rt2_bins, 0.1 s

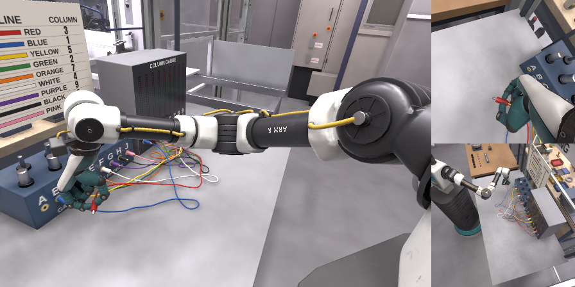R 393 -491 101, -42 25 -87, 84 -25 -48, 2, tips 17 34 106, 19 57 107, 6 45 63, -10 43 56, -22 42 51. Base. Camera 324 -18 515, -36 -80 -48, -93 37 8

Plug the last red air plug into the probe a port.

0 130 127 127 122 131 114 255 128 128 128 128 128 128 128 128 128 128 128 128 128 128 128 128 128 128
